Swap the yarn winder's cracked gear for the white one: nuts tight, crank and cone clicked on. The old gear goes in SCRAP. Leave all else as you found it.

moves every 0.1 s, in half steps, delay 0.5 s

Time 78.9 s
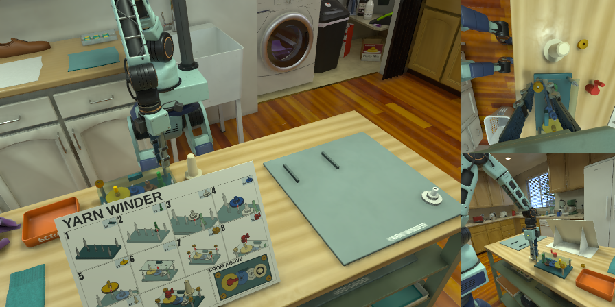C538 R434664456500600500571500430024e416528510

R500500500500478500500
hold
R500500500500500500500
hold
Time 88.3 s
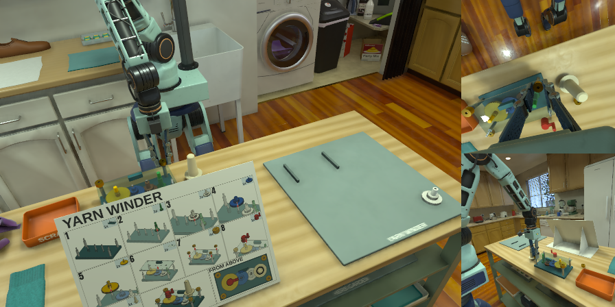C538 R434664456499600500594501534023e404531508

R500502500500588500500
R500500500500608500500
R500498500500612500500
R500500500500608500500
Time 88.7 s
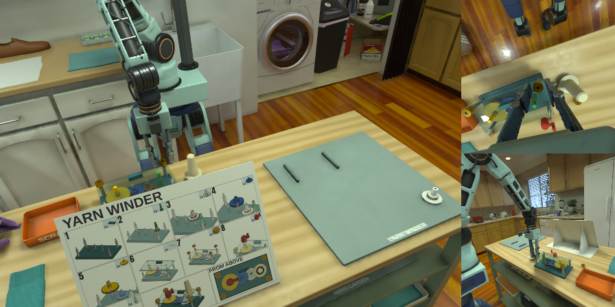C538 R434664456499600500594501534036e404531508

R500500500500608500500
R500500500500610500500
R500498500500610500500
R500500500500608500500
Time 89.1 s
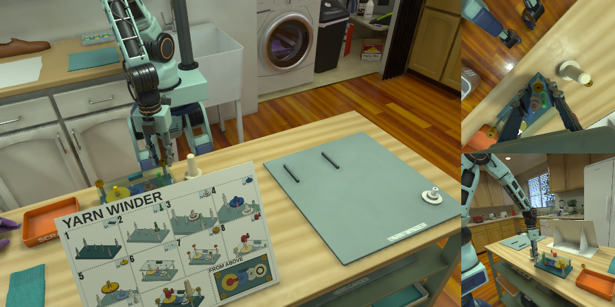C538 R434665456500600500598501479036e409529509

R500500500500610500500
R500500500500610500500
R500500500500608500500
R500500500502610501500
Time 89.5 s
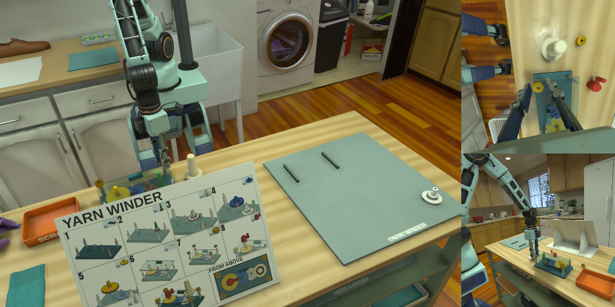C538 R434665456500600500549500413036e415528510

R500500500502608501500
R500500500500608500500
R500500500500610500500
R500500500500610500500
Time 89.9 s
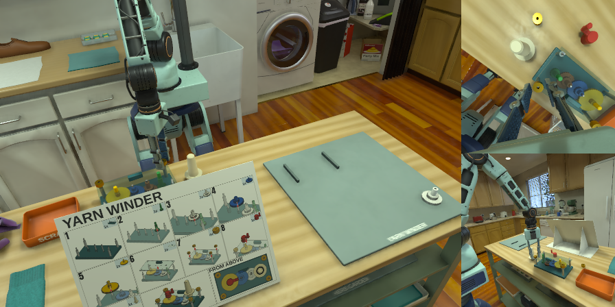C538 R434665456500600500469500405036e421527511

R500500500500608500500
R499500502500610500500
R500500500500610500500
R502500501500608500500
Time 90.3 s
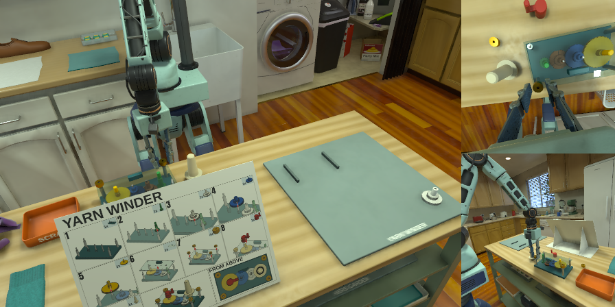C538 R434665456501600500408501460036e426527511

R502500501500612500500
R500500500500610500500
R500500500500610500500
R500500500500610500500
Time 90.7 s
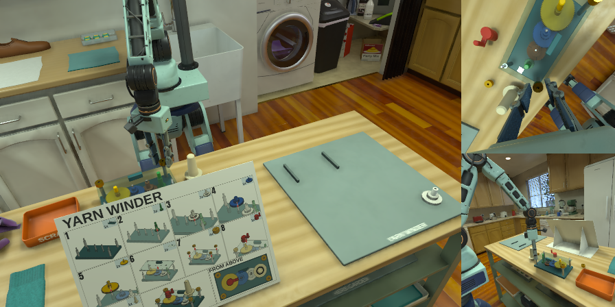C538 R434665456501600500409501541036e431527512

R500500500502608501500
R500500500502608501500
R500500500500610500500
R500500500499608502500
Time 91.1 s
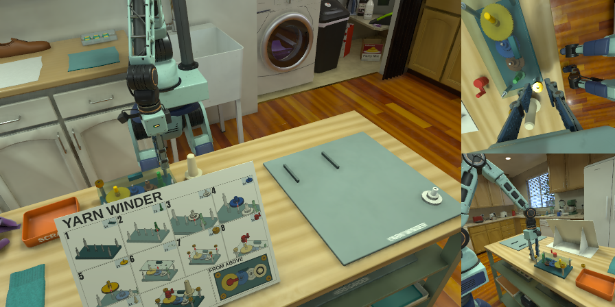C538 R434665456500600499469501595036e437527513

R500500500499608502500e526506504
R500500500500610500500
R498500501500604500500
R500500500500564500500e533512502
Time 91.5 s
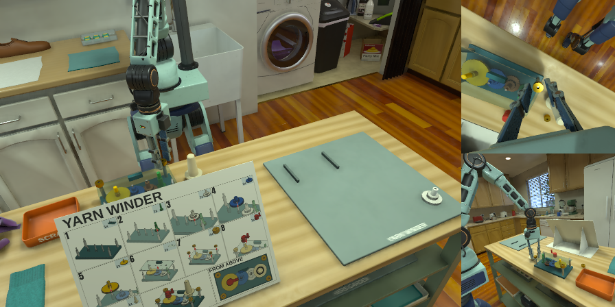C538 R434665456500600500550500586036e443528513

hold
R500500500500502500500
hold
R500502500500500500481
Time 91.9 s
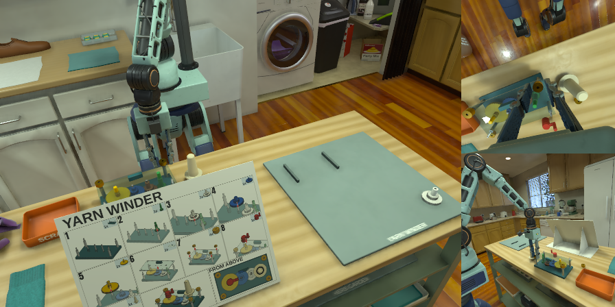C538 R434664456500600500598500521036e449530514

hold
R500500500
hold
hold
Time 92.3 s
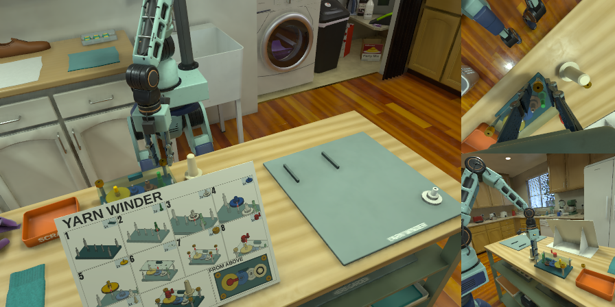C538 R434664456500600500600500492036e453531514

hold
R500498500500492500500
R500500500500454500490
R500500500500412500500
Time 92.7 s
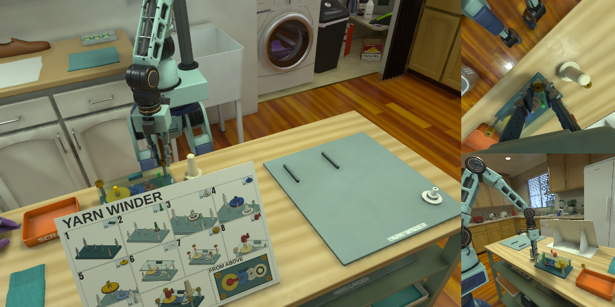C538 R434665456500600500600500492024e453531514

R500500500500394500500
R500500500500388500500
R500500500500388500500
R500500500500390500500
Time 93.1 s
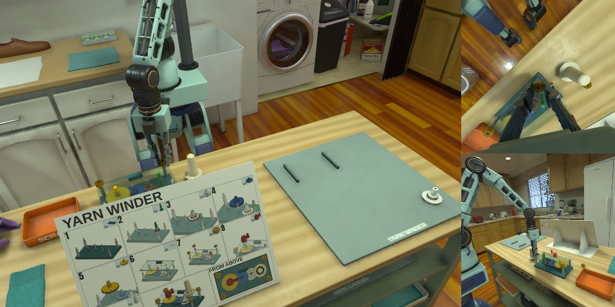C538 R434665456500600500600500495023e453531514

R500500500500390500500
R500500500500388500500
R500500500500390500500
R500500500500390500500
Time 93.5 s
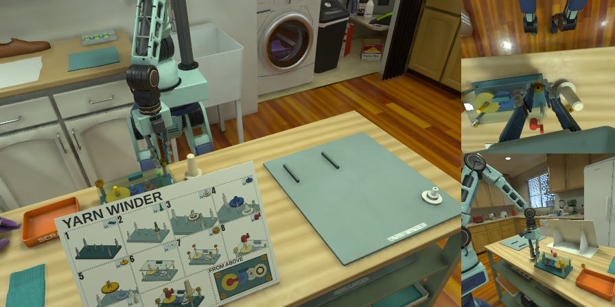C538 R434665456500600500577500564023e446529513

R500500500500392500500
R500500500500390500500
R500500500500390500500
R500500500500388500500
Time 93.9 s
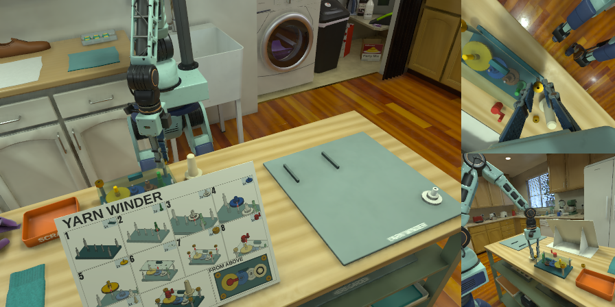C538 R434665456500600500505500600023e440528513

R500500500502388501500
R500500500502392501500
R500500500500390500500
R500500500500390500500
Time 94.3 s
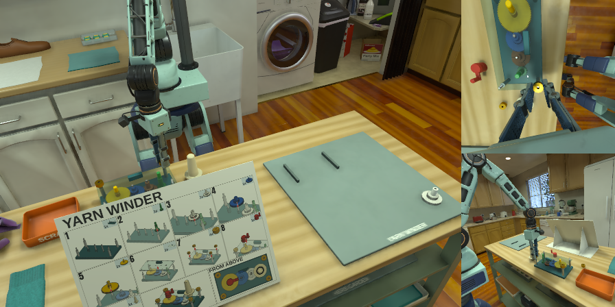C538 R434665456500600499429500571023e434527512

R500500500500390500500
R500500500500390500500
R500500500500388500500
R500500500500390500500
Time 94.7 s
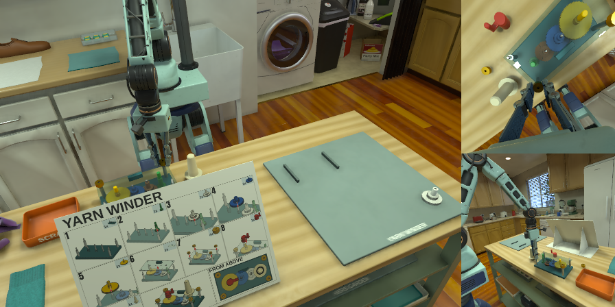C538 R434665456500600500400500494023e429527512

R500500500500390500500
R500500500500388500500
R500500500500388500500
R500502500500390500500
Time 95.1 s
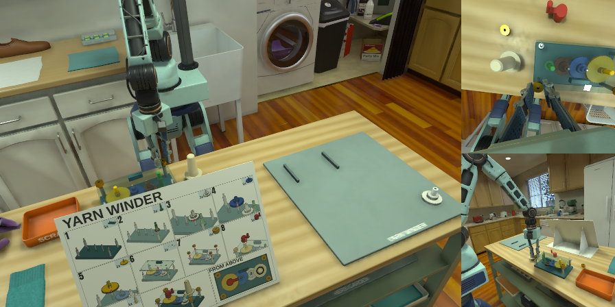C538 R435665456500600500438500422023e424527511

R500502500500392500500
R500502500500388500500
R500502500500390500500
R500502500500390500500
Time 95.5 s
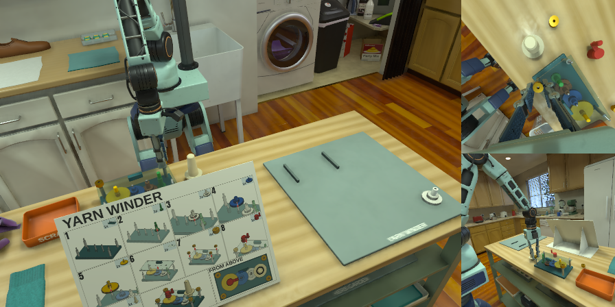C538 R435664456500600500516500401023e419527511

R500502500500390500500
R500500500500396500500e456514493
R502496501500436500500
R500490500500478500500e478504504
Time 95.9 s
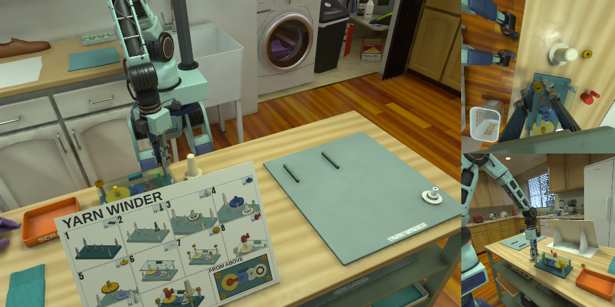C538 R434664456500600500584500446023e413528510

R500490500
R500496500
hold
hold
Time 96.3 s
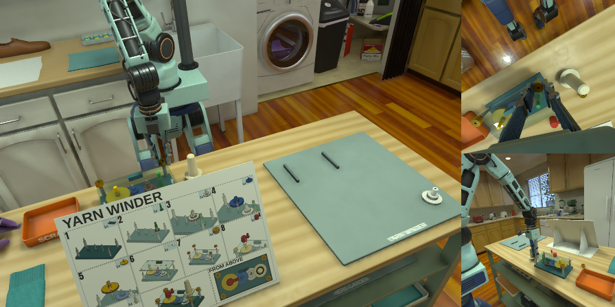C538 R434664456499600500597501524023e405530508

R500482500500526500500
R504464501500552500500
R518456510500574500500
R535460517500590500500
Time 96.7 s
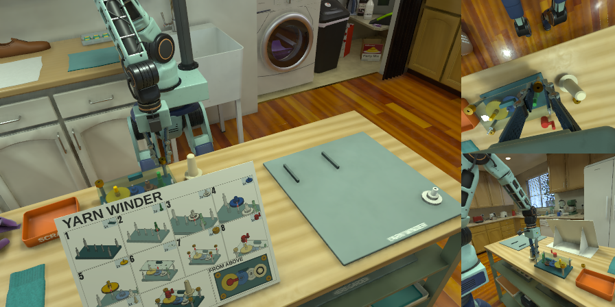C538 R434663456499600500594501534023e402531509

R548472521500598500500
R559482526500600500500
R561492527502598499500
R561498525501598498500
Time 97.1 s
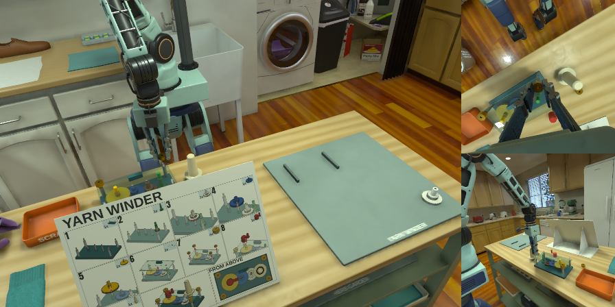C538 R435658456499600500600501507023e404528512

R561504525500600500500
R561510527500600500500
R555524525501600498500
R550536521501600498500
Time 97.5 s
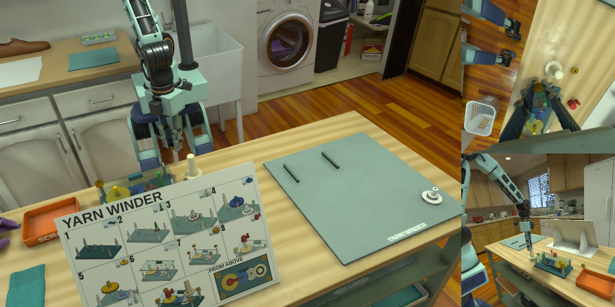C538 R446652461499600500579500439023e415524519

R540548514501598498500
R530556511500600500500
R519560508500600500500
R511562505498594499500
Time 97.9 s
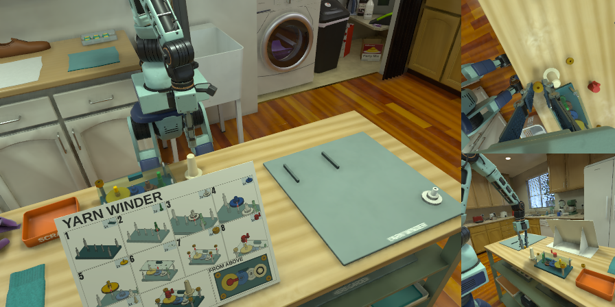C538 R460654467500600500515500401023e423523520

R503562503498566499500
R499558502500538500500
R499544502500516500500
R499526502
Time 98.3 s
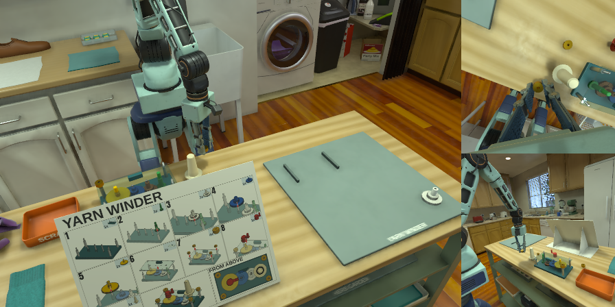C538 R468665470500600501443501418023e431526513

R499510504
R499502502
R500500500
R501500498500502500500
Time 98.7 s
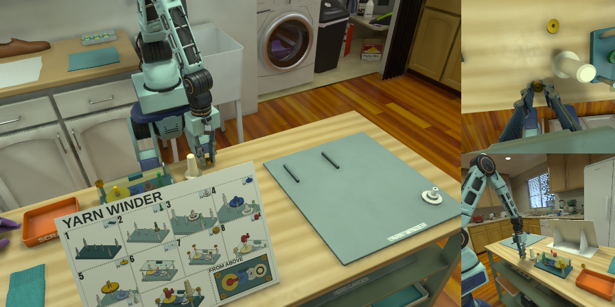C538 R468678471500600501414501449023e440532506

hold
hold
R499500502500500500515
hold
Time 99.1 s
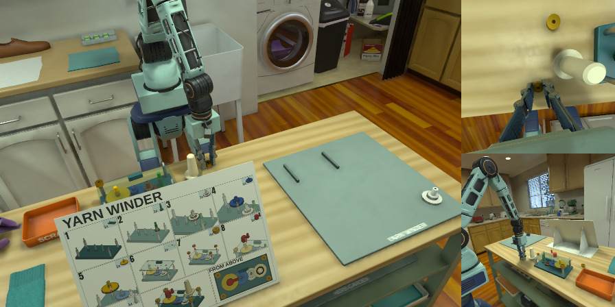C538 R468681471500600500414500449023e442533504

hold
hold
R500496500500504500500
R500478500500522500500
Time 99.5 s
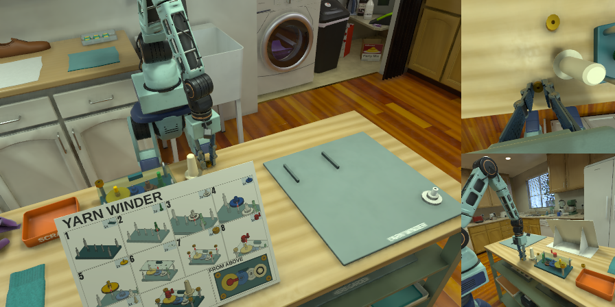C538 R468681471500600500413500450023e442533503

R498456499500546500500
R499430498500572500500
R495412496500592500504
R482410490500602500500
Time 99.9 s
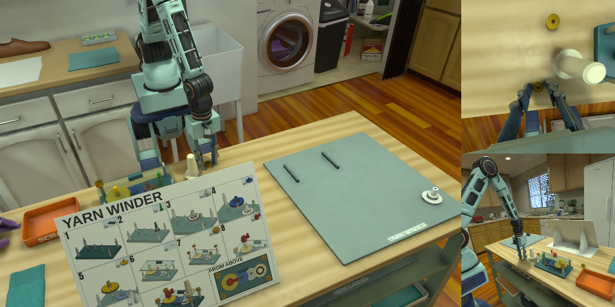C538 R468681471500600500413500450038e442533504

R463420485500602500500
R446436473502602501500
R431452465502600501500
R419472459502602501500
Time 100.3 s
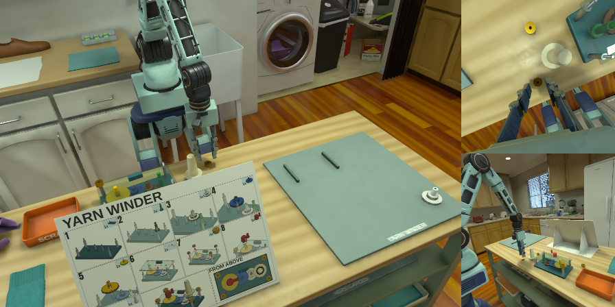C538 R468669470500600500400500490038e440529512

R412488459500602500500
R410496458499602502500
R414500461499600502500
R412500459499600502500
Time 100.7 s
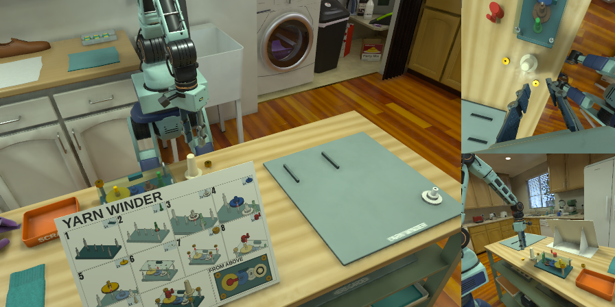C538 R459653466501600500422501562042e435522525

R412500459500602500500
R412500459499602502500e490512465
R414500459499600502500e493514462
R412500459499602502500e498518460
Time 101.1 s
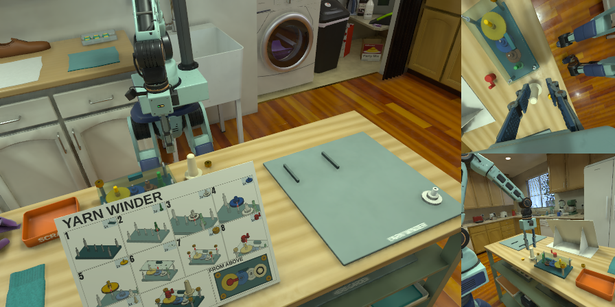C538 R440650458500600500487500599042e432522524

R414500461499600502500
R412500459499602502500
R415504457499600502500
R420516459499598502500
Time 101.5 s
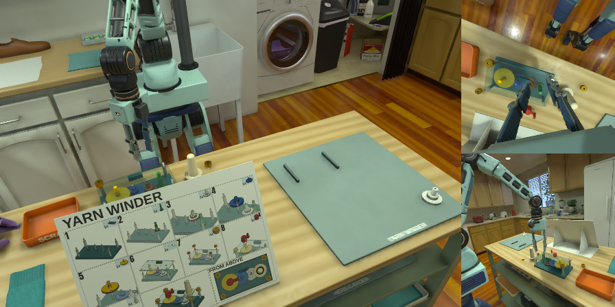C538 R421650449500600500561500580042e431524518

R433530465499590502500
R458536481498564501500
R481536492498540501500e516526467
R496524501498518501500e523520480
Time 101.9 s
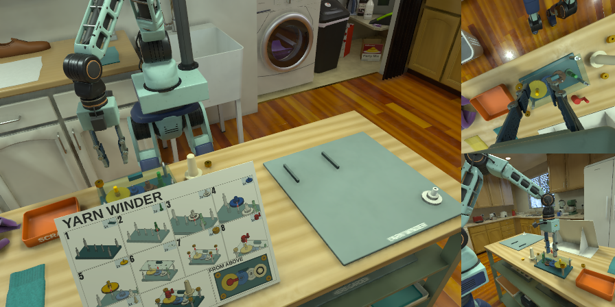C538 R402650440500600500599500515042e430529508

R502514501e516512490
R499506502500500500500e507504496
hold
hold
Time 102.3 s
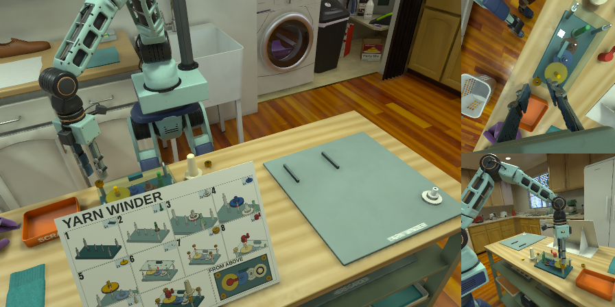C538 R390656434500600501591500458042e430537495

hold
R502514501e509510492
R500526500e515518484
R500528500e512518483
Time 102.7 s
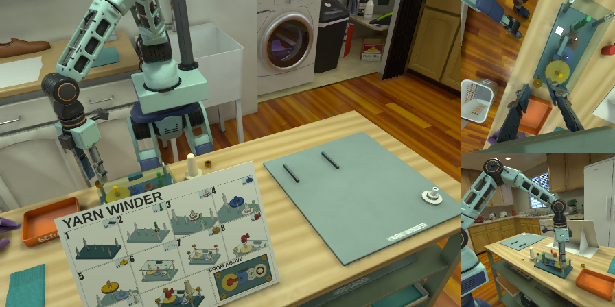C538 R389659434500600500589500454042e434540492

R500520500
R500512500
hold
hold
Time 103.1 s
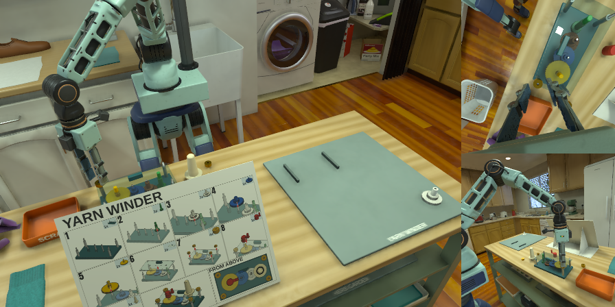C538 R390661434500600500589500454042e434541492

R500498500500500500474
hold
hold
hold
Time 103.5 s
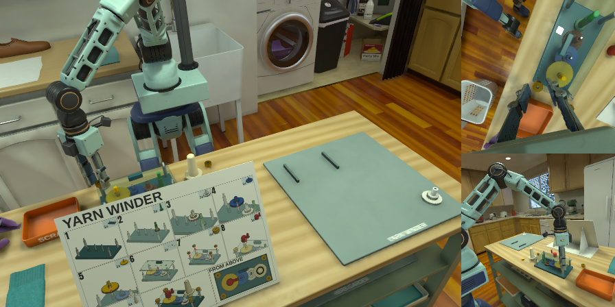C538 R389665434500600500589500454042e436544489

hold
hold
R501500498500492500500
R500500500500454500490
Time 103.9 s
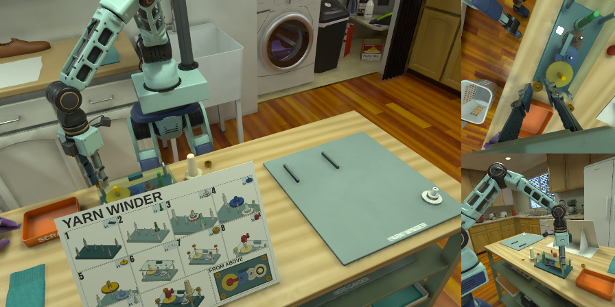C538 R389665434500600500589500454026e436544489

R500500500500412500500
R502500501500392500500
R501500502500390500500
R499500502501390498500
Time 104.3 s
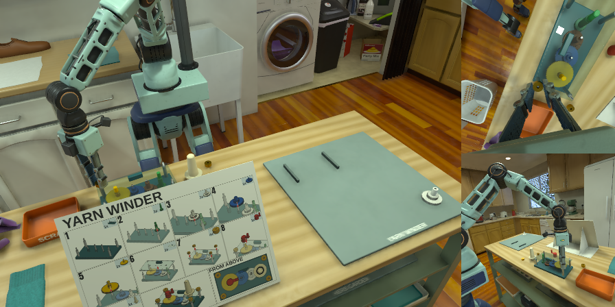C538 R389665434500600500589500455024e436544489

R499500502501392498500
R499500502501392498500
R499500502501388498500
R499500502501390498500
